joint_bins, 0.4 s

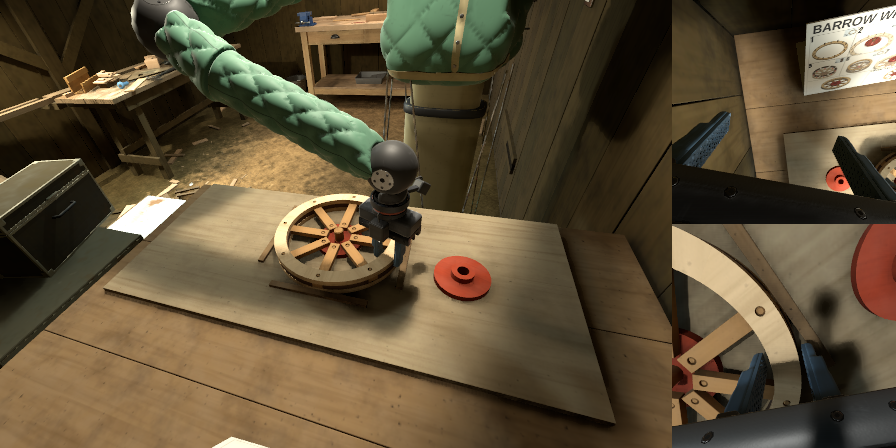R joints 83 25 -113 107 -105 68 -76, 644 17 50, 0 0 -100, 28 96 0, 38. L joints 120 -23 128 82 66 63 119, 947 375 431, 20 2 -98, -24 -97 -7, 110. Torso joints 872. Camera 1092 141 531, -68 -36 -64, -40 91 -9

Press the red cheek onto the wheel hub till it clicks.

132 127 129 130 132 130 129 139 128 128 128 128 128 128 128 255 128
